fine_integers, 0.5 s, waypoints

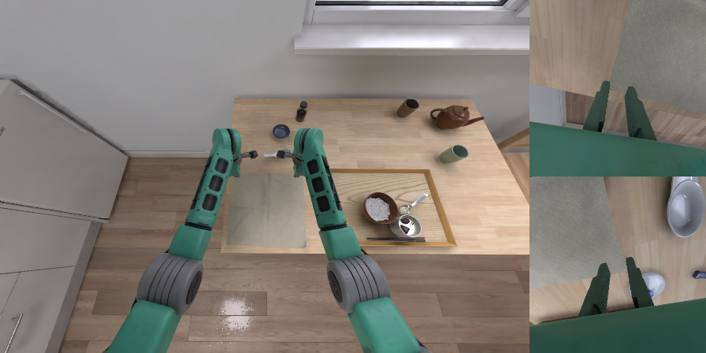R 551 -136 35, 0 0 -100, 100 0 0, 28. L 551 119 34, 0 0 -100, -100 0 0, 26. Base. Head 0 69. Camera 256 0 745, 36 0 -93, 0 -100 0
55130,-13618,3482,22210,22211,-15,2759,55055,11855,3428,22241,-22185,-34,2603,0,0,0,6,11995

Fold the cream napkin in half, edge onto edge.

55131,-14173,20,22311,22086,27,2759,55421,11402,-25,22115,-22316,-19,2603,7,5,0,2,11995
